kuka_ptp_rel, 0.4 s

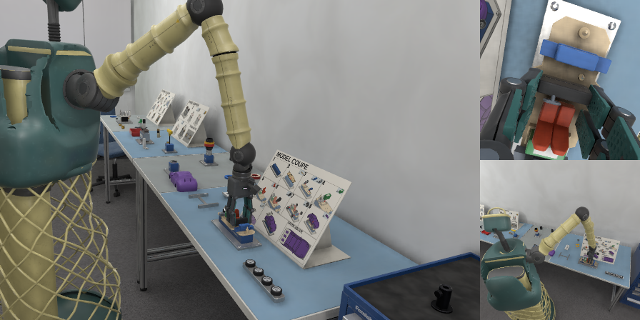R joints 164 48 -69 115 2 -15 42, 206 -799 920, 0 0 -100, -86 50 0, 49. Torso joints 756. Base. Camera -867 -1480 1472, 81 52 -26, 55 -83 6

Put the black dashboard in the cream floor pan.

PTP_REL {A1 0.14, A2 -0.26, A3 -0.12, A4 0.37, A5 0.01, A6 0.20, A7 -0.02}
GRIP(37.3)
